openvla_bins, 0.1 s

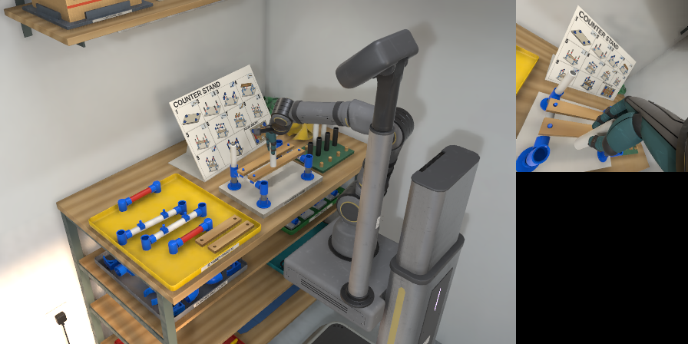R 44 -73 1682, 0 82 57, -17 -56 81, 11, tips 12 26 105, 19 48 106, 3 51 105. Base. Camera 1097, 0 -82 -57

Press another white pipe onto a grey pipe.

126 136 128 128 128 128 0 128 128 128 128 128 128 128 128 128 128 128 128
